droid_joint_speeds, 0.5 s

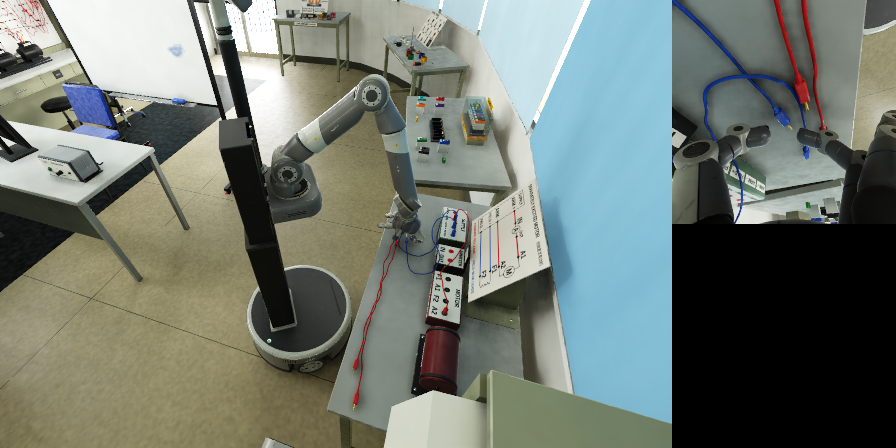R joints 10 45 -20 120 -95 -39 -28, 518 -144 35, 23 24 -94, -56 82 7, 31, tips 0 -28 158, 30 124 158, 0 26 160, -30 124 157. Torso joints 814. Base. Camera -4 -1007 1062, 16 70 -70, 97 -25 -3

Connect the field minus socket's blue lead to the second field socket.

[0.02, 0.04, 0.02, -0.02, 0.04, 0.01, -0.05, 0.79, 0.000, 0.000, 0.000, 0.000, 0.000, 0.000, 0.000, 0.000, 0.000, 0.000, 0.000, 0.000, 0.000, 0.000, 0.000, 0.000]
